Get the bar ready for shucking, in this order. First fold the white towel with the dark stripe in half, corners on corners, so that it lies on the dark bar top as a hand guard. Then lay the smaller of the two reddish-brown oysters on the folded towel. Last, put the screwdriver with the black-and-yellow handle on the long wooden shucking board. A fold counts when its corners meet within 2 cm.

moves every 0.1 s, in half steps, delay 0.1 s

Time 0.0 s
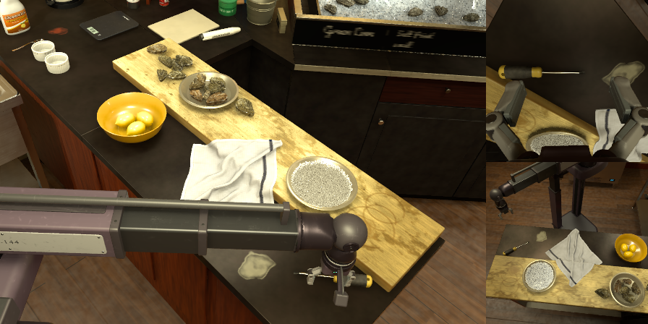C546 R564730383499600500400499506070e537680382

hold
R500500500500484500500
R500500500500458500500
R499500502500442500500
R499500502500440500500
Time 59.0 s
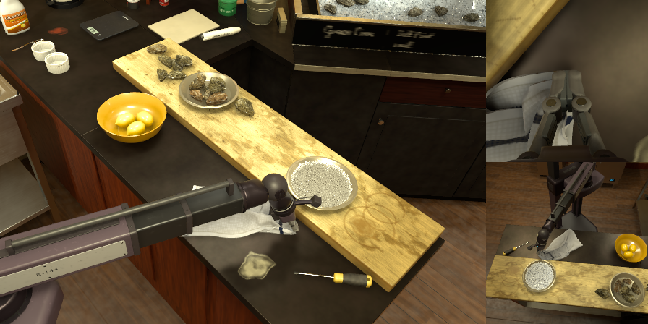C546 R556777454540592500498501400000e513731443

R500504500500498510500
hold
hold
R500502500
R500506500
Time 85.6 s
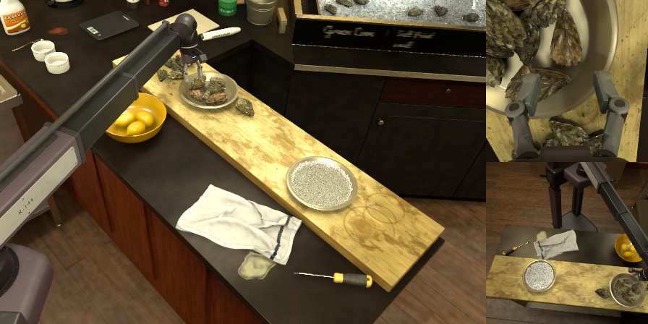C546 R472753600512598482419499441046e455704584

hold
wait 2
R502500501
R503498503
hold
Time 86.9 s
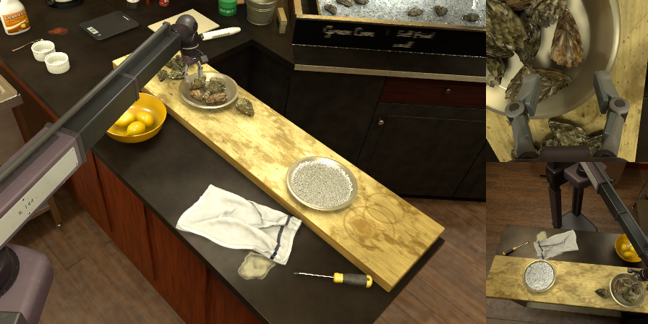C546 R472754600512598483419500441046e456705583

R500552500e501544498
R500554500e501544498
R500550500e500544500
R500540500e500542503
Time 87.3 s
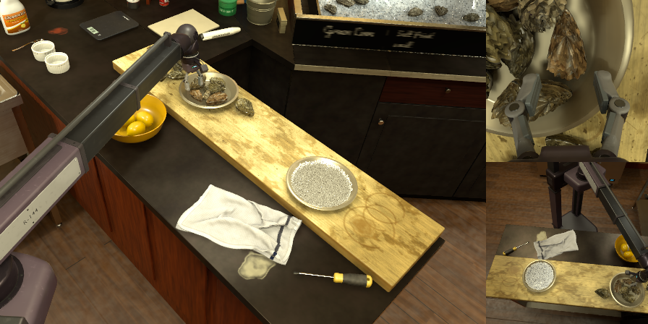C546 R472763600512598483419500441046e456714583

R500524500e499524502
hold
hold
hold
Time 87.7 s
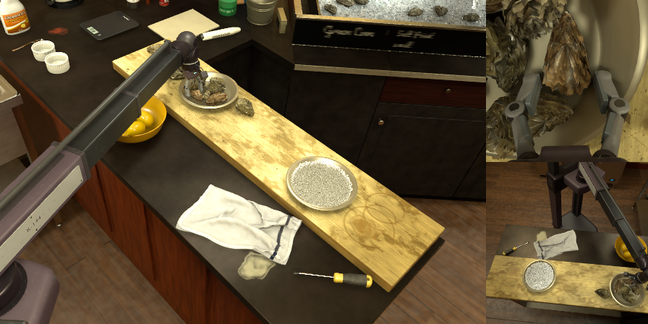C546 R473769600512598483419500441046e456720583

hold
R500500500503500503495
R500502497506500505486
R501502496506500505500
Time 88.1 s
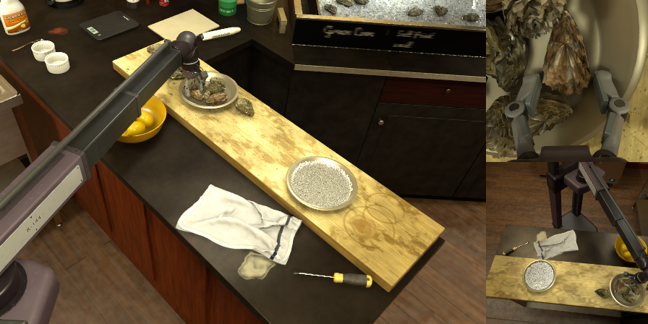C546 R472769600511598484419499441046e456720583

R500502497505500504486
hold
hold
hold
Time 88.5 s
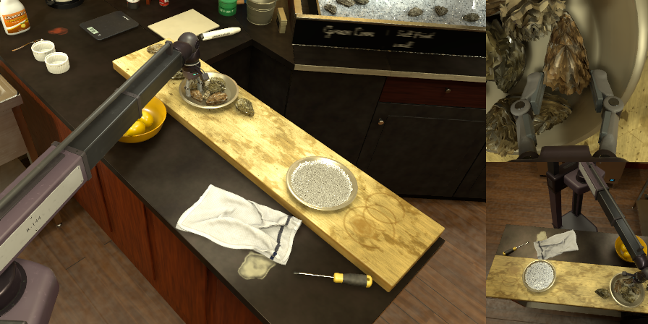C546 R472769599509599487420500441039e457720581

R501498498
R501484498e500482500
R500464500e500466500
R498452499e499456502
R500452500e499454502
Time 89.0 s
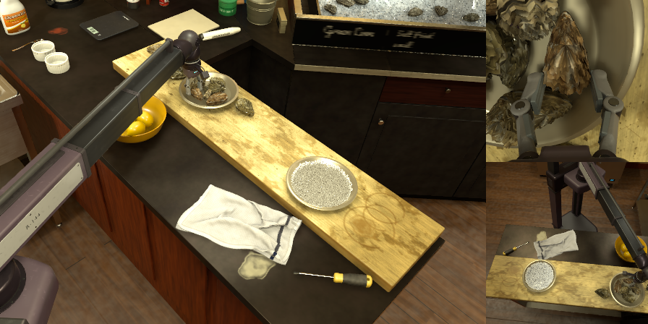C546 R473765599509599487419499441039e458716581

R502460501e500460503
R500476500e500476503
hold
hold
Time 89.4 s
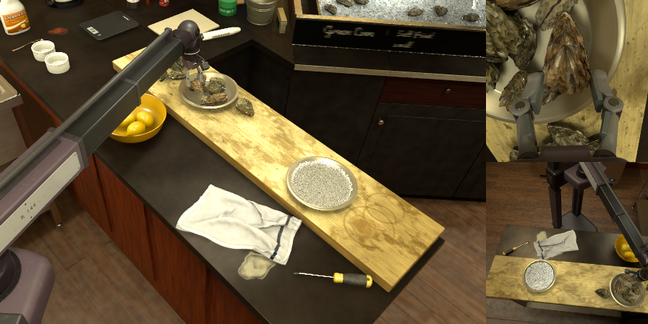C546 R473757599509599487419499441039e458708581

hold
hold
hold
hold
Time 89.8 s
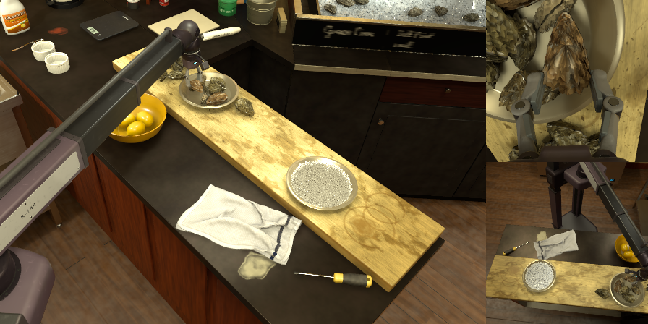C546 R472757599509599487419499441039e457708581

R496498479495496496500
R494496454492492494500
R490494430489486491500
R489492414486484489500
